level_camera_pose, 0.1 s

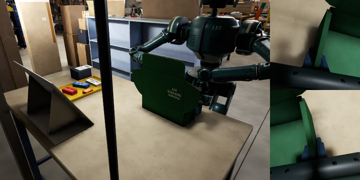R 93 506 924, -27 92 -29, -72 1 69, 13. L 272 506 751, -28 92 -29, -74 -1 68, 13. Base. Camera 527, 0 43 90, 100 1 0
R523626481473592471428501569013 L568626438472592471426499568013 B500500500

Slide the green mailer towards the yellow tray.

R523627481472591470428500569013 L568627437471591470426499568013
